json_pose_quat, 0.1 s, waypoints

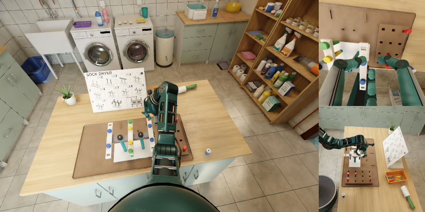R 572 73 1090, 0 0 -100, -20 -98 0, 33, tips 0 -25 152, 21 12 152, -21 12 152. Base. Head 5 49. Camera 108 6 1735, 66 5 -75, 8 -100 0
{"arm": {"position": [0.572, 0.073, 1.090], "rotation": [0.001, -0.995, 0.099, -0.001], "gripper": 0.033, "thumb": [0.000, -0.025, 0.152], "index": [0.021, 0.012, 0.152], "middle": [-0.021, 0.012, 0.152]}, "base": [0.000, 0.000, 0.000], "head": [0.080, 0.853]}

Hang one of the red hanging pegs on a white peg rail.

{"arm": {"position": [0.555, -0.011, 1.018], "rotation": [-0.001, -0.998, -0.067, -0.001], "gripper": 0.031}, "head": [0.096, 0.857]}
